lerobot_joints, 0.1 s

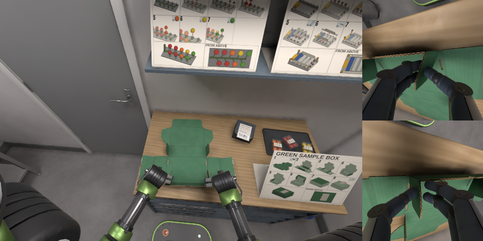R joints -18 -22 112 -22 -75 -80, 369 -119 951, 18 40 -90, -33 88 33, 10, tips 0 -17 146, 12 12 146, -12 7 147. L joints -23 -21 111 -23 -77 -76, 369 99 949, 18 -40 -90, 33 88 -33, 0, tips 0 10 145, 12 -5 145, -12 -9 147. Torso joints 835. Base. Head 5 53. Camera 105 6 1832, 59 5 -80, 8 -100 0
{"right_j1.pos": -18.4, "right_j2.pos": -22.0, "right_j3.pos": 111.6, "right_j4.pos": -21.8, "right_j5.pos": -74.9, "right_j6.pos": -80.1, "right_grip.pos": 8, "right_thumb_x.pos": 0.0, "right_thumb_y.pos": -17.4, "right_thumb_z.pos": 145.8, "right_index_x.pos": 11.5, "right_index_y.pos": 11.7, "right_index_z.pos": 145.9, "right_middle_x.pos": -11.5, "right_middle_y.pos": 7.1, "right_middle_z.pos": 146.6, "left_j1.pos": -23.0, "left_j2.pos": -20.9, "left_j3.pos": 110.6, "left_j4.pos": -22.8, "left_j5.pos": -76.8, "left_j6.pos": -75.7, "left_grip.pos": 0, "left_thumb_x.pos": 0.0, "left_thumb_y.pos": 10.5, "left_thumb_z.pos": 145.2, "left_index_x.pos": 11.5, "left_index_y.pos": -5.5, "left_index_z.pos": 145.1, "left_middle_x.pos": -11.5, "left_middle_y.pos": -8.8, "left_middle_z.pos": 147.0, "t1.pos": 834.6, "forward.pos": 0.0, "left.pos": 0.0, "turn_left.pos": 0.0, "pan.pos": 4.8, "tilt.pos": 53.3}

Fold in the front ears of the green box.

{"right_j1.pos": -25.4, "right_j2.pos": -19.8, "right_j3.pos": 109.9, "right_j4.pos": -21.4, "right_j5.pos": -69.7, "right_j6.pos": -106.2, "right_grip.pos": 0, "right_thumb_x.pos": 0.0, "right_thumb_y.pos": -6.4, "right_thumb_z.pos": 141.3, "right_index_x.pos": 11.5, "right_index_y.pos": 5.7, "right_index_z.pos": 143.9, "right_middle_x.pos": -11.5, "right_middle_y.pos": 1.6, "right_middle_z.pos": 143.6, "left_j1.pos": -29.1, "left_j2.pos": -18.4, "left_j3.pos": 108.6, "left_j4.pos": -22.4, "left_j5.pos": -71.2, "left_j6.pos": -102.8, "left_grip.pos": 0, "left_thumb_x.pos": 0.0, "left_thumb_y.pos": -12.3, "left_thumb_z.pos": 132.7, "left_index_x.pos": 11.5, "left_index_y.pos": 9.7, "left_index_z.pos": 137.4, "left_middle_x.pos": -11.5, "left_middle_y.pos": 10.9, "left_middle_z.pos": 135.9, "t1.pos": 834.6, "forward.pos": 0.0, "left.pos": 0.0, "turn_left.pos": 0.0, "pan.pos": 4.8, "tilt.pos": 53.3}
